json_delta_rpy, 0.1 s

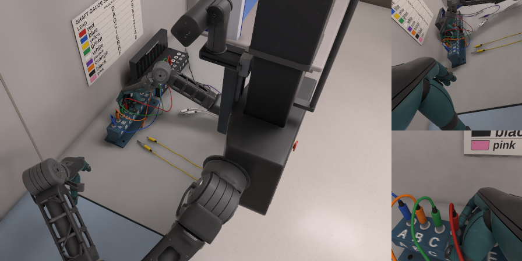R 576 -140 85, -3 58 -81, 100 0 -3, 8, tips 19 30 107, 18 61 108, 6 45 63, -10 44 56. L 444 287 226, 0 0 -100, -34 94 0, 96, tips 15 12 123, 21 -106 124, 4 -106 125, -13 -107 122. Base. Camera -86 666 1148, 26 -60 -76, -90 -43 3

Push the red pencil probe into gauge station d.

{"right": {"grip": 0.14, "thumb": {"thumb_x": -1.1, "thumb_y": 0.4, "thumb_z": -0.8}, "middle": {"middle_x": 0.0, "middle_y": 0.3, "middle_z": 1.1}, "ring": {"ring_x": 0.0, "ring_y": 0.2, "ring_z": 1.0}}}
